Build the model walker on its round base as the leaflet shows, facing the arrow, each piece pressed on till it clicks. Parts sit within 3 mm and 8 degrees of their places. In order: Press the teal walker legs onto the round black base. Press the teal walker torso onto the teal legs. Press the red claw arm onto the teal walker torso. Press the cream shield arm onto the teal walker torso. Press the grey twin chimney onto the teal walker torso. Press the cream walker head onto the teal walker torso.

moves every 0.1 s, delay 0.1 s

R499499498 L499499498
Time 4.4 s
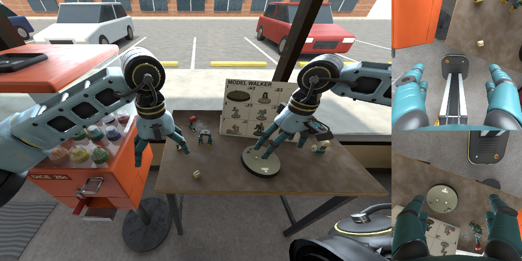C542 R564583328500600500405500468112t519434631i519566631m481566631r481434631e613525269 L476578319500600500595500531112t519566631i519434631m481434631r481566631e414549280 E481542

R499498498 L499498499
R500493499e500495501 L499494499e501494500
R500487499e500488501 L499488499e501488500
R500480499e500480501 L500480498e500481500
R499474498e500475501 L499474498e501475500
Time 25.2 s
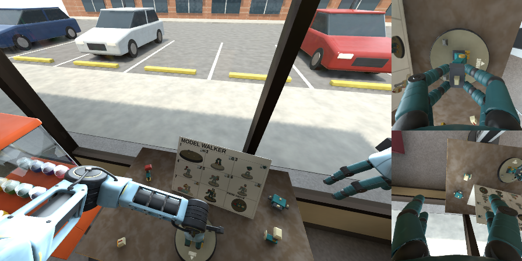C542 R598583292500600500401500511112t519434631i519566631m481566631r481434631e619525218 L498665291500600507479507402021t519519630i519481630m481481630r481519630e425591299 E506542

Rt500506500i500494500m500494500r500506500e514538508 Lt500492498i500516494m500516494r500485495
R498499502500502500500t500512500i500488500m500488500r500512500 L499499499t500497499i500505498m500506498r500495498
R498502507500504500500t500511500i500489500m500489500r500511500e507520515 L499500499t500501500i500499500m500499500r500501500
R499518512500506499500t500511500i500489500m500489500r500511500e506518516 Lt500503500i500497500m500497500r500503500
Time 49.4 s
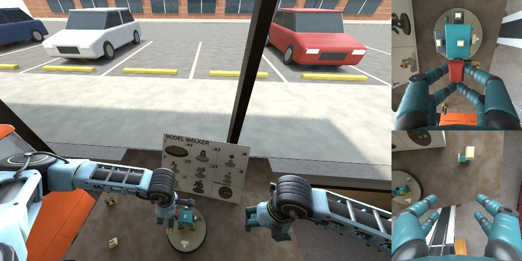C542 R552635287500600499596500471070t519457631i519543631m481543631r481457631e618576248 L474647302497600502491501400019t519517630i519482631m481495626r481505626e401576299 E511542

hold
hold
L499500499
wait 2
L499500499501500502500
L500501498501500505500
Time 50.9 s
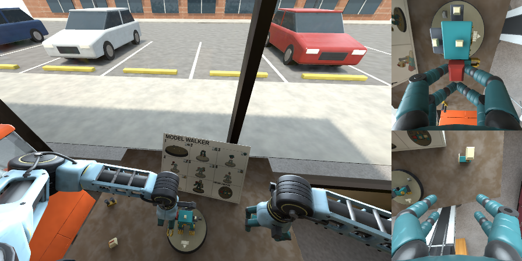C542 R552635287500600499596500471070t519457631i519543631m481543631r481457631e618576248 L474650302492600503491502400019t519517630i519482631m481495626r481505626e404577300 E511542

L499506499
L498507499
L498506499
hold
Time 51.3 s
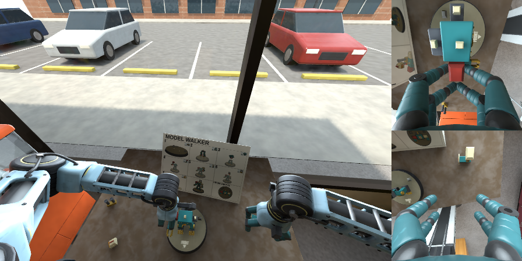C542 R552635287500600499596500471070t519457631i519543631m481543631r481457631e617576248 L474652302492600503491502400019t519517630i519482631m481495626r481505626e404578300 E511542

L499499499t500482493
hold
hold
hold
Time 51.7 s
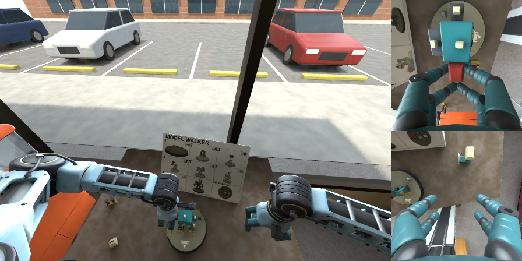C542 R552635287500600499596500471070t519457631i519543631m481543631r481457631e617576248 L474652302492600503491502400019t519517630i519482631m481495626r481505626e404578300 E511542

hold
hold
L498499499
L498498499
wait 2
R503496504t500506500i500495500m500495500r500505500 L499500499t500486495i500524489m500511494r500489494
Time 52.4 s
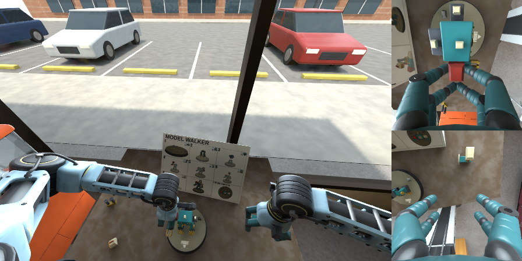C542 R552635287500600499596500471070t519457631i519543631m481543631r481457631e617576248 L474651301492600503491502400019t519517630i519482631m481495626r481505626e404578300 E511542

R509497510 Lt500495498i500509497m500504498r500496498
R516511518500499500500t500505500i500495500m500495500r500505500 L498499499t500501500i500499500m500499500r500501500
R522530524t500505500i500495500m500495500r500505500 L498497498t500503500i500497500m500497500r500503500
R526547528t500504500i500495500m500495500r500505500 L497488498t500505500i500496500m500495500r500505500
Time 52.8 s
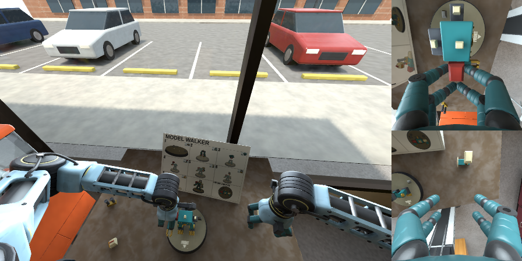C542 R555635290500600499596500471060t519462631i519538631m481538631r481461631e618575248 L474651302491600503491502400022t519518630i519480631m481494627r481507627e404578300 E511542

R528555530501499500500t500502500i500498500m500498500r500502500 L495479499500500499500t500513501i500489500m500483503r500517503
R527555530t500507499i500490499m500490499r500510499 L484475503500500498500t500509501i500489500m500481504r500518504
R525551528t500503500i500496500m500496500r500504500 L470478507499500497500t500505500i500494500m500484503r500516503
R520542523501499499500t500508499i500488498m500488498r500512498 L456489510499500497500i500499500m500490502
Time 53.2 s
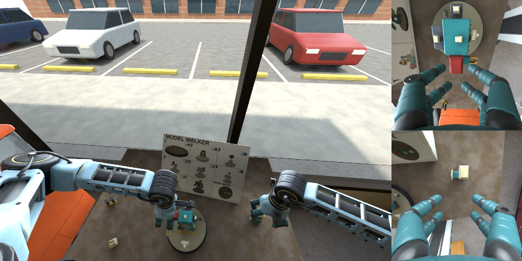C542 R563651300499600498596500472050t519467631i519533631m481533631r481466631e616579248 L472646302492600503491502400042t519529631i519471631m481480629r481520629e401575299 E511542

R515532518t500497500i500503500m500503500r500498500 L447499511499500497500r500505501
R509519511t500496501 L446506511499500497500
Rr500494501 L450507511499500497500r500502500
R502503501 L459507509499500497500m500499500
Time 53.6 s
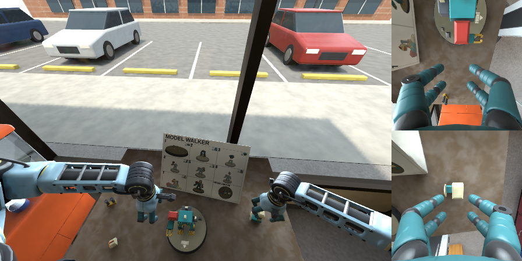C542 R570663307500600498596499473046t519469631i519530631m481530631r481470630e614583250 L457644306497600501491501400043t519529631i519470631m481471631r481529631e387568287 E511542

R501501499501499500500 L469506508r500501500
L481504505
L491501502500500499500
L497500500
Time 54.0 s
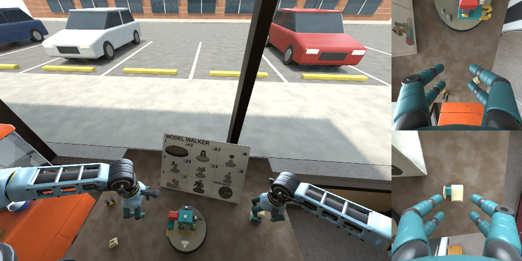C542 R570664307500600499596500474050t519467631i519533631m481533631r481467631e614583250 L445646309499600500491500400043t519530631i519470631m481470631r481530631e381564279 E511542

hold
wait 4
L501499498
hold
R499499499
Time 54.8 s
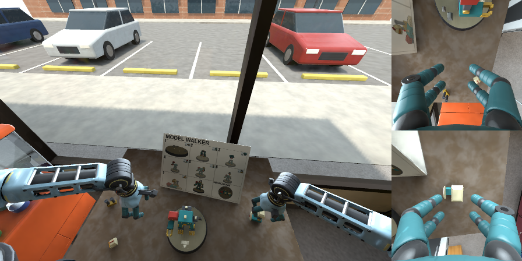C542 R570664307500600499597500474051t519467631i519533631m481533631r481467631e614583250 L445647309500600500491500400043t519530631i519470631m481470631r481530631e380563278 E511542

L500500499
hold
hold
R500510499501501500500
R500519499501502500500
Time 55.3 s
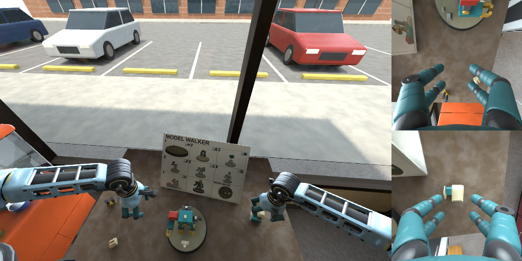C542 R570664307500600499597500474051t519467631i519533631m481533631r481467631e614583250 L445647309500600500491500400043t519530631i519470631m481470631r481530631e380563278 E511542

R500526499
R500525499501502500500
R500518499
hold
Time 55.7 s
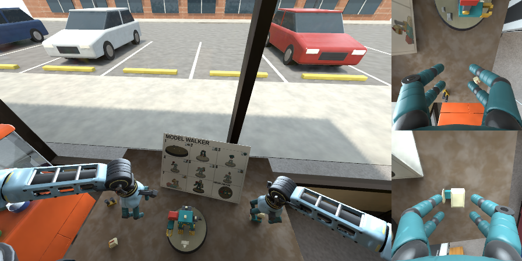C542 R570671307500600500596500472051t519467631i519533631m481533631r481467631e612586251 L445647309500600500491500400043t519530631i519470631m481470631r481530631e380563278 E511542

hold
R500500498500500500500
hold
hold
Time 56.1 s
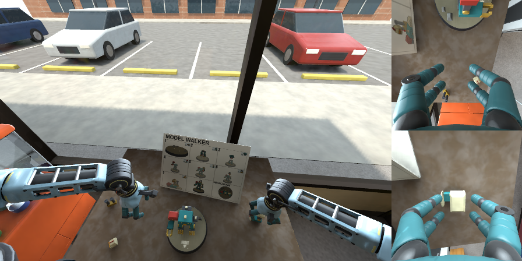C542 R570673307500600500596500471051t519467631i519533631m481533631r481467631e611587251 L445647309500600500491500400043t519530631i519470631m481470631r481530631e380563278 E511542

Rt500512500i500488500m500488500r500512500
hold
Rt500513499i500488500m500488500r500512500
Rt500513499i500488500m500488500r500512500
Rt500511500i500489500m500489500r500511500
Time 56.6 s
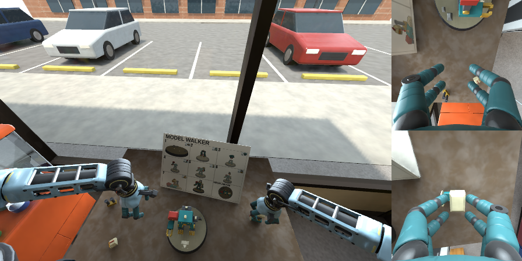C542 R570673307500600500596500471028t519478631i519522631m481522631r481478631e611587251 L445647309500600500491500400043t519530631i519470631m481470631r481530631e380563278 E511542

Rt500503499i500494498m500496499r500505498
Rt500509495i500483492m500489494r500512493
Rt500516491i500473486m500481489r500520488
Rt500518491i500472486m500481489r500519489
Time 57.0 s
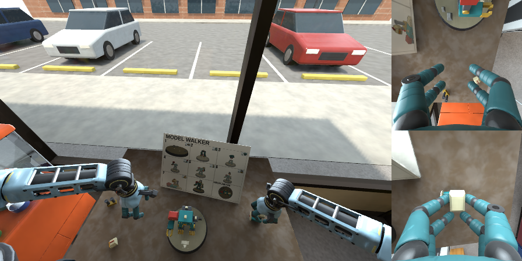C542 R570673307500600500596500471022t519482631i519519631m481512629r481489629e611587251 L445647309500600500491500400043t519530631i519470631m481470631r481530631e381563278 E511542

Rt500520492i500471486m500485492r500515492
Rr500514493
hold
Rt500519492
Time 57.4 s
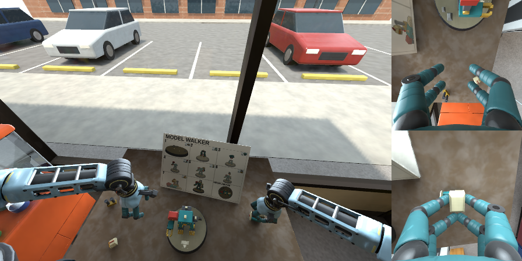C542 R570673307500600500596500471020t519483630i519519631m481506626r481495626e611587251 L445647309500600500491500400043t519530631i519470631m481470631r481530631e380563278 E511542

hold
R499498499500499500500
R496489499500497500500
R490478498500491500500
R477471496500479500500
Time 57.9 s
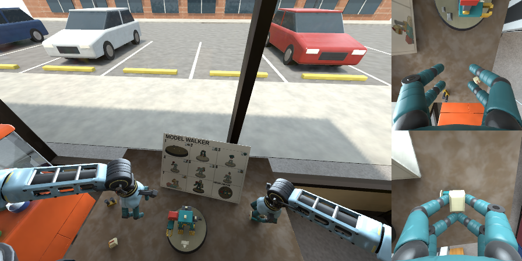C542 R569673307500600500596500472020t519483630i519519631m481506626r481495626e611587251 L445647309500600500491500400043t519530631i519470631m481470631r481530631e380563278 E511542

R463468494500467500500
R449470491499455500500
R441472489499449500500
R439474488499445499500
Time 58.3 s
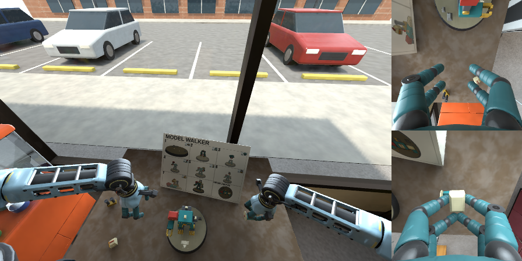C542 R559663306500600500600500504020t519483630i519519631m481506626r481495626e611585254 L445647309500600500491500400043t519530631i519470631m481470631r481530631e380563278 E511542

R440474487499444499500
R440474487499444499500
R439474487499444500500
R439475487499444500500
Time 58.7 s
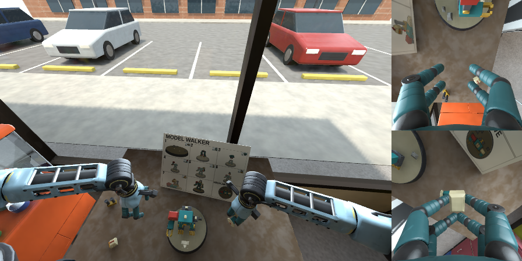C542 R539654302502600500578499563020t519483630i519519631m481506626r481495626e603585265 L445647309500600500491500400043t519530631i519470631m481470631r481530631e381563278 E511542

R439476488499446499500
R441482490499455499500
R444490493500466499500
R453497496500480500500
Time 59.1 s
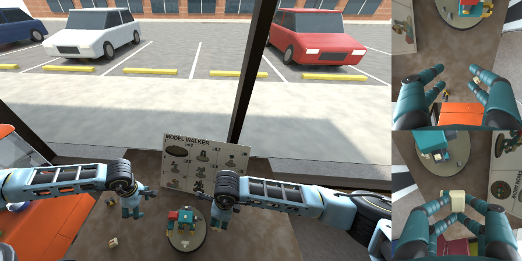C542 R519647299503600500527499596020t519483630i519519631m481506626r481495626e590583277 L445647309500600500491500400043t519530631i519470631m481470631r481530631e381563278 E511542

R464501498
R478502499500497501500
hold
hold
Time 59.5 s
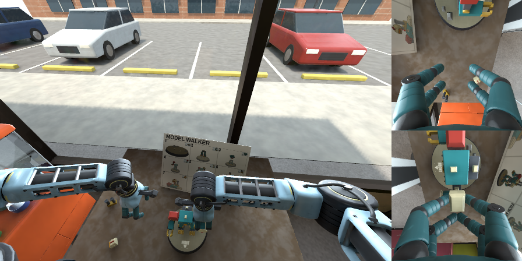C542 R506647298504600500510499600020t519483630i519519631m481506626r481495626e578584282 L445647309500600500491500400043t519530631i519470631m481470631r481530631e381563278 E511542

hold
hold
hold
R501500499
R501502499501499500500
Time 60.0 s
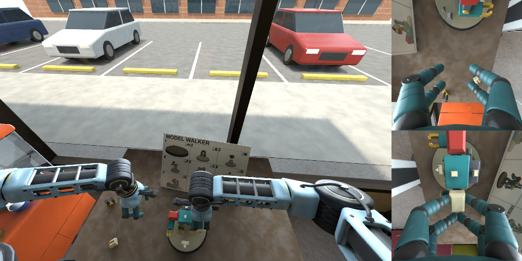C542 R505647299503600500510499600020t519483630i519519631m481506626r481495626e577584283 L445647309500600500491500400043t519530631i519470631m481470631r481530631e381563278 E511542

R502503499
R502505499
R501505498
R501506498
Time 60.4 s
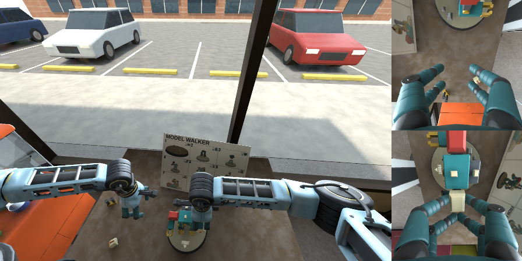C542 R505648299503600501509499600020t519483630i519519631m481506626r481495626e578584282 L445647309500600500491500400043t519530631i519470631m481470631r481530631e381563278 E511542

R501505499
R501506499
R500506499
R500506499
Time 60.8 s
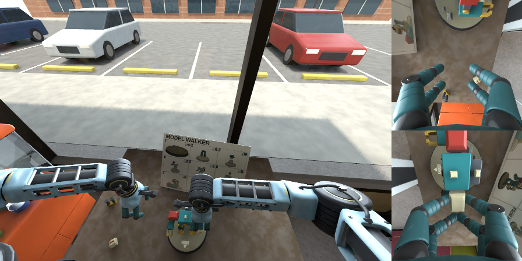C542 R505650299503600501509499600020t519483630i519519631m481506626r481495626e577585282 L445647309500600500491500400043t519530631i519470631m481470631r481530631e381563278 E511542

R500506499
R501506499
hold
hold
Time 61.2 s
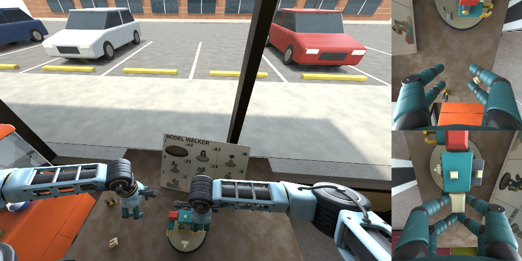C542 R505652299503600501509498600020t518483630i519519631m481506626r481495626e577586282 L445647309500600500491500400043t519530631i519470631m481470631r481530631e381563278 E511542

R500499499
hold
hold
hold
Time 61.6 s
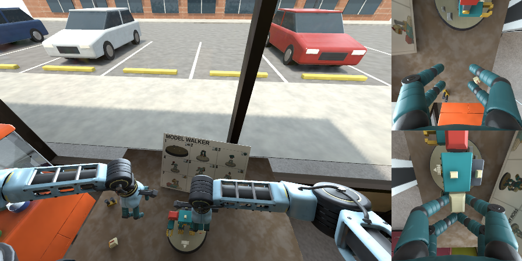C542 R505651299503600501509499600020t518483630i519519631m481506626r481495626e577586282 L445647309500600500491500400043t519530631i519470631m481470631r481530631e381563278 E511542

hold
hold
R500499499
R500498499
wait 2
Rt500509497i500484494m500492496r500507496 L496491500500495500500t500511500i500490500m500490500r500510500
R500499499t500501500i500500499m500501500r500501500 L490486502500487500500
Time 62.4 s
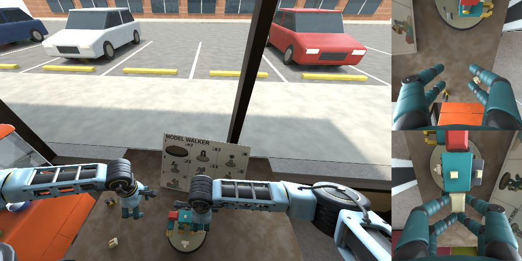C542 R505651299503600501509499600020t518483630i519519631m481506626r481495626e577586282 L445647309500600500491500400044t519530631i519470631m481470631r481530631e381563278 E511542

Rt500498500i500502500m500502500r500498500 L479492505500475500500t500508500
R501496499t500496500i500504500m500504500r500496500 L469506507500463500500
R503486499t500490500i500510500m500513502r500485502 L461519509500454500500
R507476499t500488500i500511500m500517503r500481504 L456526511500448500500
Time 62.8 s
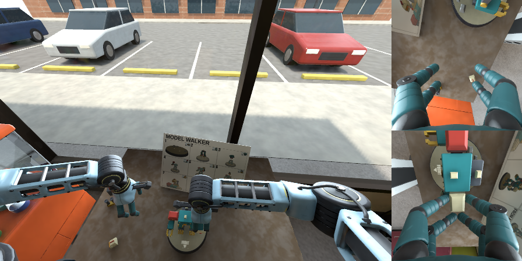C542 R505651299503600501509498600028t518479631i519523631m481510627r481492626e577586282 L438645311500600500521500402063t519540631i519460631m481461631r481539631e378561274 E511542

R522474495t500493500i500506500m500516503r500483504 L455528512500445501500m500499500
R540479491499500501500m500511502r500488502 L455528512500444501500
R557489486r500493501 L455527512501443501500
R567497483m500504501 L455526512501443501500
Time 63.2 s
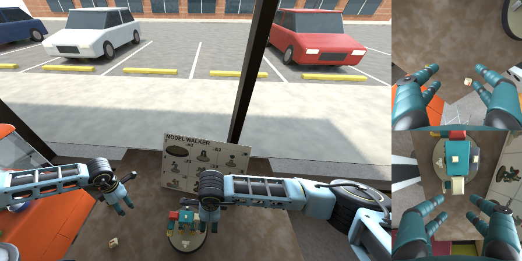C542 R513643297502600501509499600045t518470631i519530631m481527630r481473630e584582281 L423655315500600499574499433063t519540631i519460631m481460631r481539631e377560269 E511542

R572503482 L454526512501443501500
R573506482499500500500 L454526512501445501500
R567507483r500499500 L456525510501449501500
R560506484499500501500 L461523509501454501500
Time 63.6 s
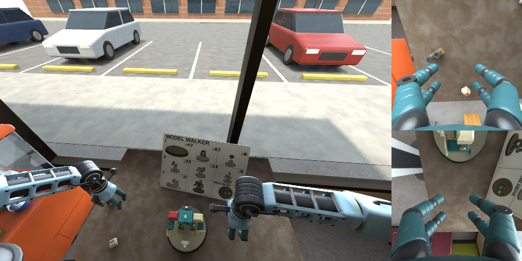C542 R535643292501600501509499600045t518470631i519530631m481530631r481471631e604578269 L407664320500600499600500492063t519540631i519460631m481460631r481540631e376560269 E511542

R549505486 L469520507501462501500
R538505489 L477517505500471501500
R524503493 L487511502500482500500
R512502496 L494506501
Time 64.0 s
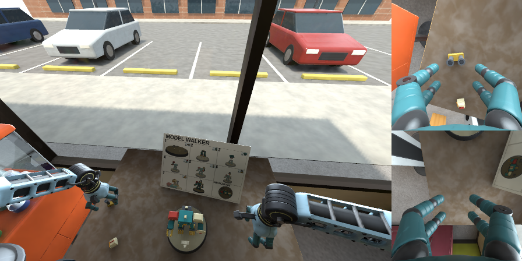C542 R551645288500600501509499600045t518470631i519530631m481530631r481470631e616573255 L397671323500600499594501534063t519540631i519460631m481460631r481540631e377563271 E511542

hold
L500500499501500501500
hold
hold
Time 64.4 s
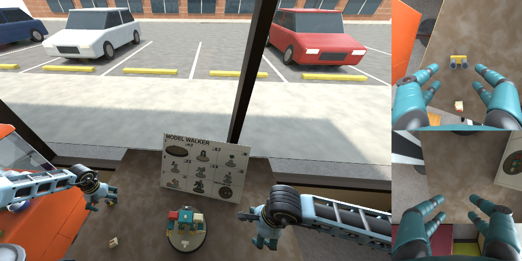C542 R553646287500600500509500600045t518470631i519530631m481530631r481470631e618572252 L396672323500600500592500539063t519540631i519460631m481460631r481540631e378563271 E511542

hold
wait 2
L503505499500499500500
L505511499
L505521499500498499500
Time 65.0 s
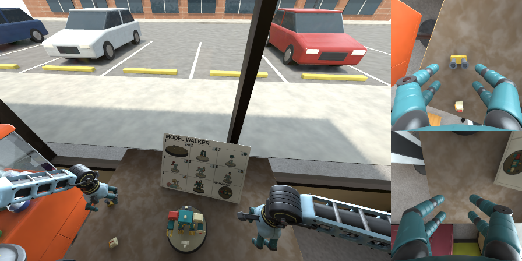C542 R553646287501600500509500600045t518470631i519530631m481530631r481470631e618572252 L396672323499600500592501539063t519540631i519460631m481460631r481540631e378564271 E511542

L505527499e509514516
L503529500
L502525500
L501516499
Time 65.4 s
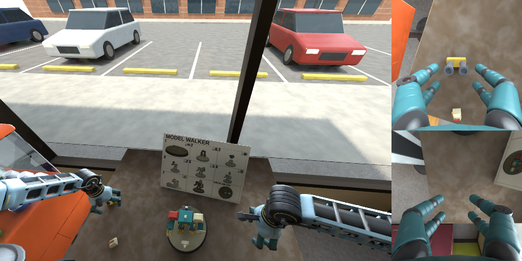C542 R553646287501600500509500600045t518470631i519530631m481530631r481470631e618572252 L398680323500600499592500540063t519540631i519460631m481460631r481540631e380568275 E511542

hold
hold
hold
hold
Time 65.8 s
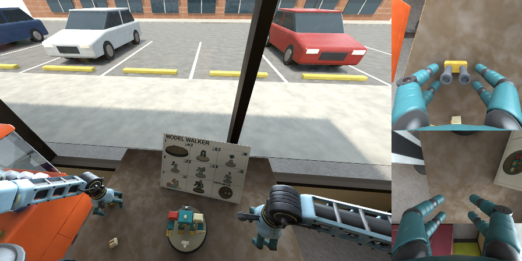C542 R553646287501600500509500600045t518470631i519530631m481530631r481470631e618572252 L398685323500600500592500540063t519540631i519460631m481460631r481540631e382570277 E511542

hold
Lt500488500i500511500m500512500r500488500
hold
Lt500488500i500512500m500512500r500488500
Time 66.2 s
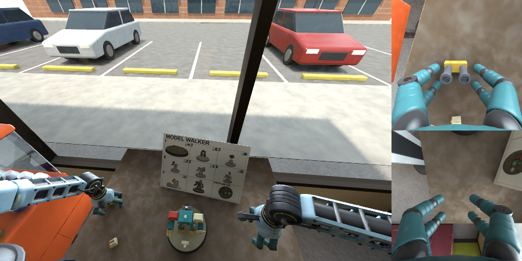C542 R553646287501600500509500600045t518470631i519530631m481530631r481470631e618572252 L398685323500600500592500540053t519534631i519465632m481465631r481535631e382570277 E511542

L500499499t500488500i500512500m500513500r500488500
Lt500489500i500513500m500512500r500489500
Lt500496499i500509498m500508498r500493498
Lt500490496i500521493m500515494r500485494
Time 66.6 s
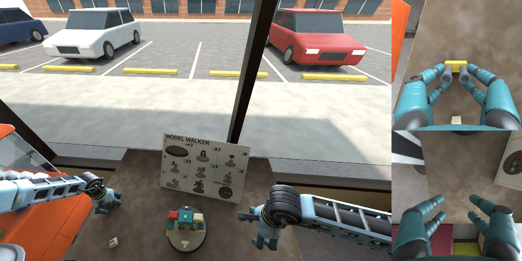C542 R553646287500600500509500600045t518470631i519530631m481530631r481470631e617572252 L398685323500600500592500540035t519524632i519472633m481480631r481521631e382570277 E511542

Lt500482492i500531486m500522489r500478489
hold
Lt500478492i500532486m500514493r500486493
Li500532487m500510496r500490496
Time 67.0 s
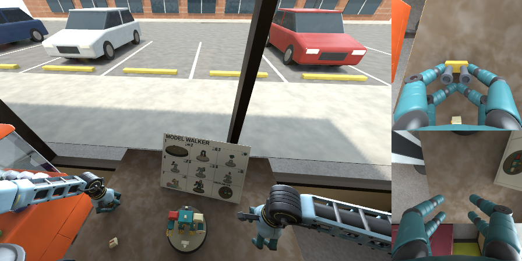C542 R553646287501600500509500600045t518470631i519530631m481530631r481470631e618572252 L398685323500600500592500540033t519524630i519474631m481495625r481506624e382570277 E511542

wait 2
L506488499500496501500
L513477499500490500500
L527468498500478500500
L540466495500467500500
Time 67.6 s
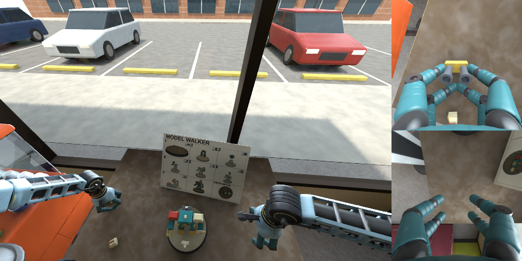C542 R553646287501600500509500600045t518470631i519530631m481530631r481470631e618572252 L400680323500600500589500546033t519524630i519474631m481495626r481506625e381568276 E511542

L554465494500456500500
L563464493500449500500
L567463493499445500500
L568464492499444500500
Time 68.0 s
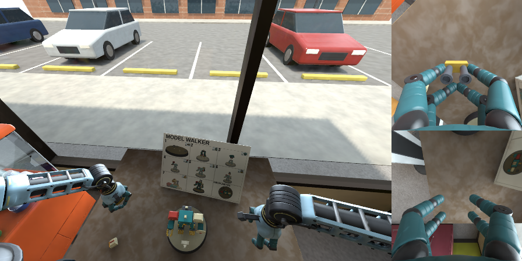C542 R553646287501600500509500600045t518470631i519530631m481530631r481470631e617572252 L417669321500600500557500582033t519524630i519474631m481495626r481506625e379565275 E511542

L569465492499444500500
L570465492499444500500
L571465493500444500500e519511529
L571464493500444500500e523511533
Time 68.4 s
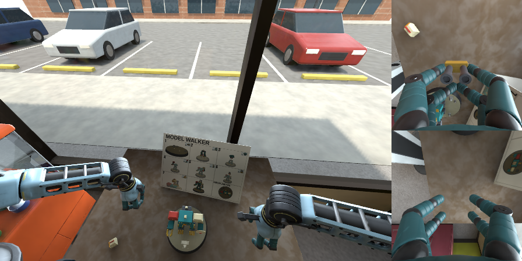C542 R553646287501600500509500600045t518470631i519530631m481530631r481470631e617572252 L439657319500600500496500600033t519524630i519474631m481495626r481506625e382567279 E511542

L570464494500444499500e529511536
L568465494499444499500
L568471493499443499500
L567479491499443499500
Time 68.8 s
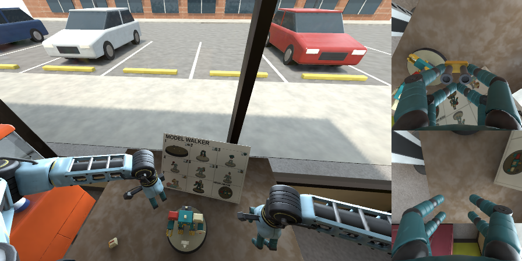C542 R553646287501600500509500600045t518470631i519530631m481530631r481470631e617572252 L462646317500600500437501578033t519524630i519474631m481495626r481506625e391571290 E511542

L563487491500446500500
L556494491500452499500
L545502492500462499500
L533508493500472499500
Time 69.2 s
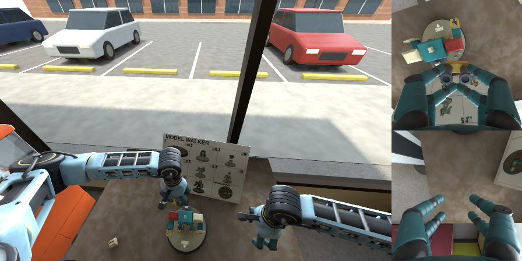C542 R552646287500600500509500600045t518470631i519530631m481530631r481470631e617572252 L482642314500600500404501528033t519524630i519474631m481495626r481506625e405578301 E511542

L520508496500483499500
hold
L502502499
hold
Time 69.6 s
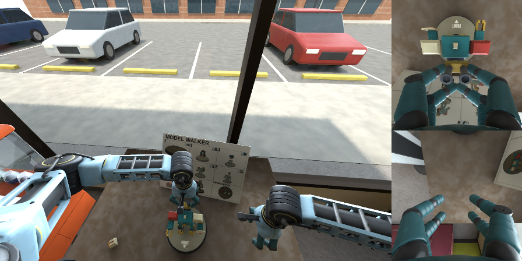C542 R552646287500600500509500600045t518470631i519530631m481530631r481470631e617572252 L489644313501600499400501509033t519524630i519474631m481495626r481506625e413583303 E511542

L499500499
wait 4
L499499499
hold
hold
L500500499
L500502499500501500500
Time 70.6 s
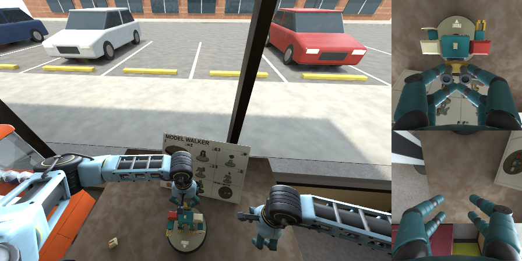C542 R552646287500600500509500600045t518470631i519530631m481530631r481470631e617572252 L489644313501600499400501509033t519524630i519474631m481495626r481506625e413583303 E511542

L501503498
L500504498
L500505498
L500506498
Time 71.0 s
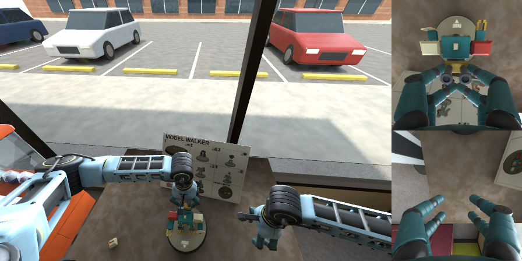C542 R552646287500600500509500600045t518470631i519530631m481530631r481470631e617572252 L490645313501600499400501510033t519524630i519474631m481495626r481506625e413583303 E511542

L500506499
L500506499
L499506499
L499506499
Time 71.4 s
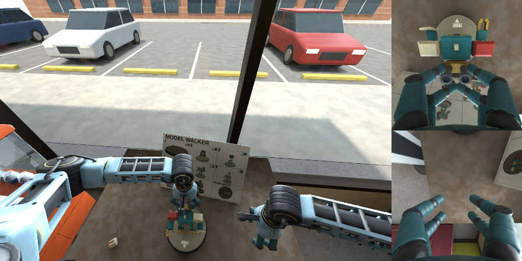C542 R552646287500600500509500600045t518470631i519530631m481530631r481470631e617572252 L490648313501600499400501510033t519524630i519474631m481495626r481506625e414584303 E511542

L499506499
L499506499
L499506499
hold
